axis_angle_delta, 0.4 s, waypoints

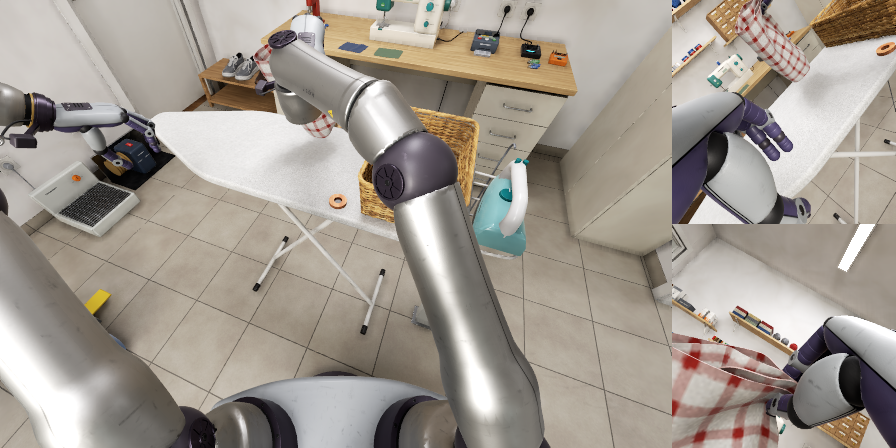R 771 59 1172, 86 -6 -51, 51 -3 86, 0, tips 18 41 138, 23 59 139, 6 57 140, -12 53 134. L 554 443 1036, 14 -15 -98, -67 71 -21, 52, tips 17 -17 137, 26 -86 138, 6 -86 138, -15 -86 134. Camera 45 0 1436, 61 0 -79, -1 -100 0

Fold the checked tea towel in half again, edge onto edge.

right position: 0.0 0.0 0.0; gripper: 0.0; thumb: 0.5 4.5 -2.5; index: -0.2 -2.7 -1.3; middle: 0.0 -1.8 -1.0; ring: 0.0 0.0 0.0
left gripper: 5.3; thumb: 0.0 0.1 0.0; index: 0.0 0.0 0.0; ring: 0.0 0.0 0.0
